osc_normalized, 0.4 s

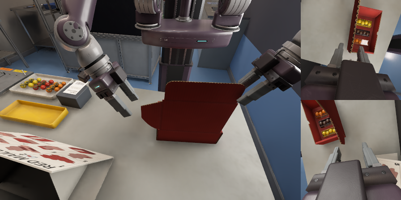R 527 -202 238, 8 51 -86, 99 -13 1, 59. L 496 119 274, 0 -47 -88, -100 0 0, 40. Base. Camera 815 -118 527, -73 -5 -68, -8 100 0

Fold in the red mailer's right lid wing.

[0.068, 0.011, -0.395, 0.134, 0.003, -0.236, -0.27, 0.004, -0.274, -0.072, 0.081, -0.002, -0.005, 0.36, 0.000, 0.000, 0.000]
